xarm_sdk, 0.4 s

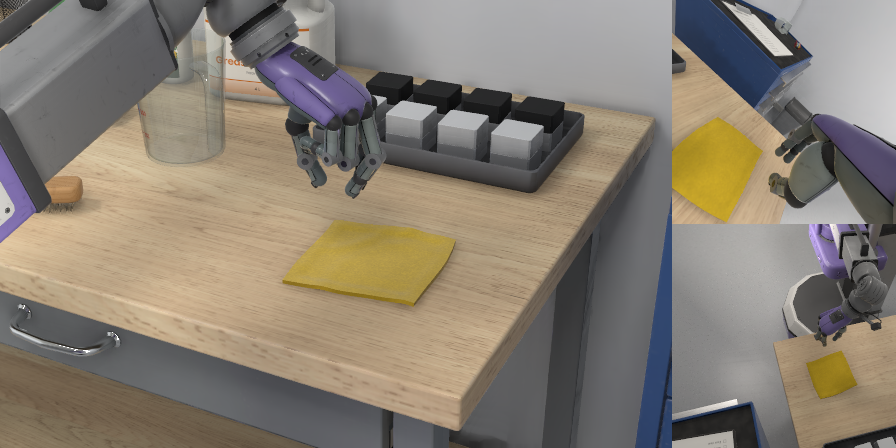R 275 605 991, 1 -1 -100, 100 9 1, 23, tips 15 29 122, 23 67 123, 6 67 123, -9 32 78, -18 32 70. Camera 727 -242 1455, -42 78 -47, 88 47 -1
arm.set_servo_cartesian([274.7, 604.5, 991.2, 179.6, 0.4, 95.0])
arm.set_gripper_position(209)
arm.move_thumb(15.0, 28.9, 121.6)
arm.move_index(23.4, 66.9, 122.9)
arm.move_middle(6.2, 66.7, 123.1)
arm.move_ring(-8.6, 31.6, 77.9)
arm.move_little(-18.3, 32.2, 70.2)

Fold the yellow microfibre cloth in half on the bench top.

arm.set_servo_cartesian([235.7, 648.5, 935.1, 179.8, 0.0, 96.3])
arm.set_gripper_position(230)
arm.move_thumb(14.8, 27.9, 121.8)
arm.move_index(23.4, 67.6, 122.9)
arm.move_middle(6.2, 67.4, 123.3)
arm.move_ring(-8.7, 31.5, 77.4)
arm.move_little(-17.8, 32.0, 70.5)
